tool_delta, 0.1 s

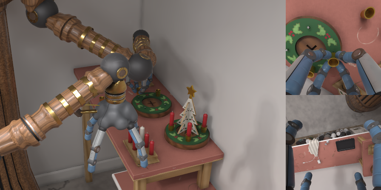R -60 804 1025, 0 100 0, 57 0 82, 195, tips 0 -110 179, 109 0 179, 0 109 179, -109 0 179. L 16 1060 1847, 0 100 0, -93 0 -38, 21, tips 0 21 178, 20 0 179, 0 -20 180, -21 0 179. Base. Camera 1147, 2 51 86, 100 -3 0

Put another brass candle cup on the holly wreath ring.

R500500500500500500500 L500500502500500500486t500488494i482500490m500520489r519500490 B500500500
